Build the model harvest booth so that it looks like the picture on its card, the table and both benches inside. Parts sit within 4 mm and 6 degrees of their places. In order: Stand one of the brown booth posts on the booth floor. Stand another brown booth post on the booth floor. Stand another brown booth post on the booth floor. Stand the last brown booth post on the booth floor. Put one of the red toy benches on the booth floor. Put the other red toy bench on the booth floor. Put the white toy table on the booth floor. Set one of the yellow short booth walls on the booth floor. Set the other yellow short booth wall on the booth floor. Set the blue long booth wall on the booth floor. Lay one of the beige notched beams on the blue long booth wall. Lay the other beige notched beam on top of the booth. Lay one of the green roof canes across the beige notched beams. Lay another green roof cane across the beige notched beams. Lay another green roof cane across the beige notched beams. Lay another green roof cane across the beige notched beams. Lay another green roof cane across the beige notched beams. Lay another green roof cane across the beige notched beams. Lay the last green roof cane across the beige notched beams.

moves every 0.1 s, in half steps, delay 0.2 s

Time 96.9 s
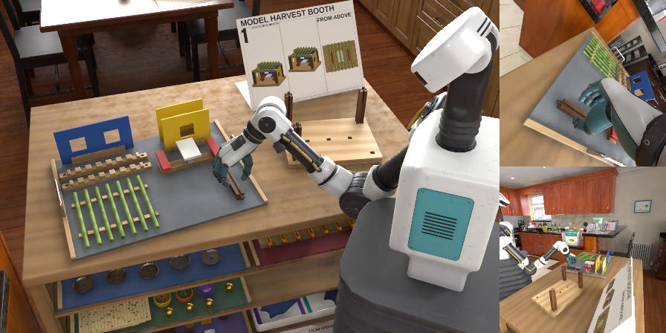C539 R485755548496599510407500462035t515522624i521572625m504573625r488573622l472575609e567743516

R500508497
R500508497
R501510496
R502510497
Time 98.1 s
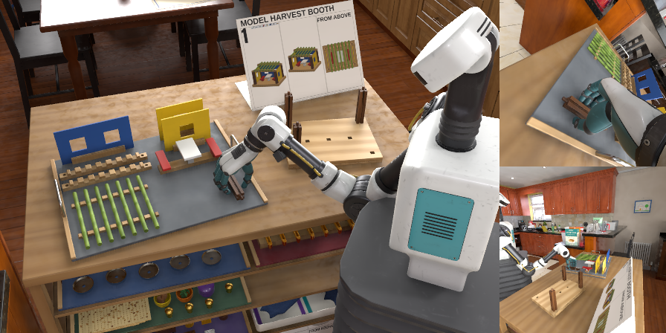C539 R485761548496599510407500462035t515522624i521572625m504573625r488573622l472575609e569744515

Rt500504500i500497500m500496500r500495500l500495500
hold
Rt500504500i500496500m500496500r500494500l500494500
Rt500503500i500497500m500496500r500494500l500495500
Rt500503500i500497500m500496500r500494500l500495500
Rt500503500i500497500m500496500r500494500l500495500
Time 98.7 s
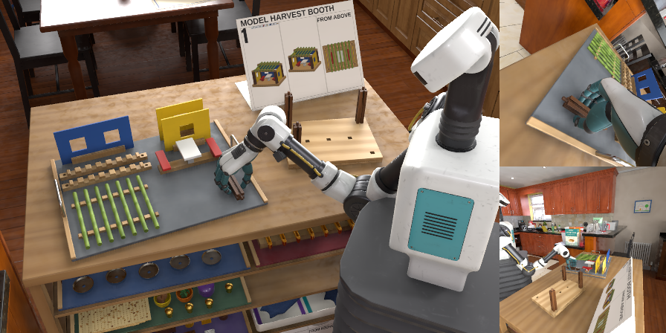C539 R485761548496599510407500462027t515526624i521568625m504569625r488567622l472569609e569744515

Rt500503500i500497500m500496500r500494500l500495500
Rt500499500i500497500m500496500r500497500l500495500
Ri500496500m500496500r500500499l500495500
Rm500496500l500495500
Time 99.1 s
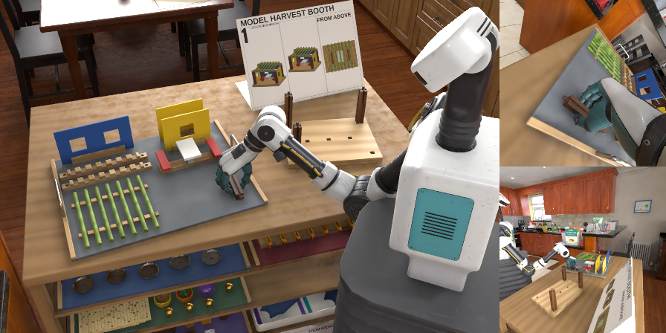C539 R485761548496599510407500462021t516528624i521565625m504563625r488560622l472563609e569744515

Ri500496500m500495500l500495500
Ri500502500m500495500l501495500
Rt500505500i500499500m500500499l501501500
Rt501513497i500496499m500499499
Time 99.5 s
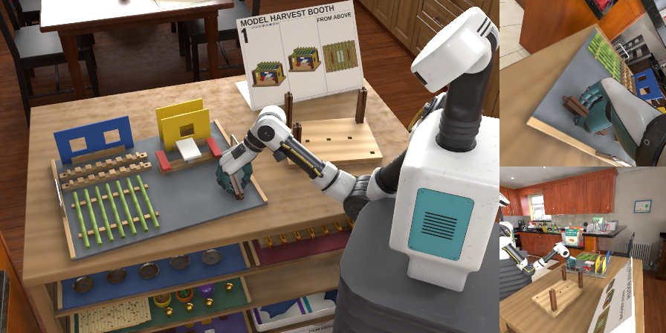C539 R485761548496599510407500462019t515525624i521561625m504559626r488560621l472556609e569744515

Rt501520494i499491497m500497498r500499500
Rt501520494i499490497m500494498
R500494497t501519494i499488496m500492497r500498500l500499500
R500490497
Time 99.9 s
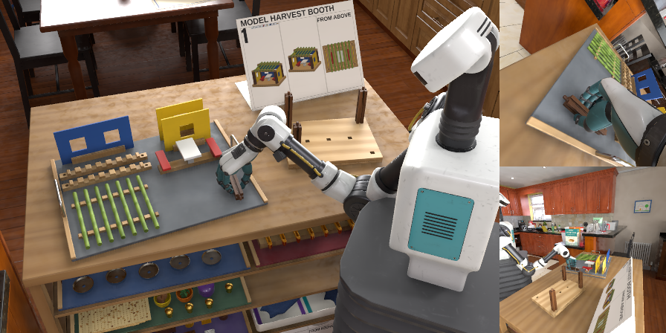C539 R485761548496599510407500462016t515530624i521562625m504560626r488560621l473558609e569744515

R502482494
R503470493r500498499
R502456488
R500446487
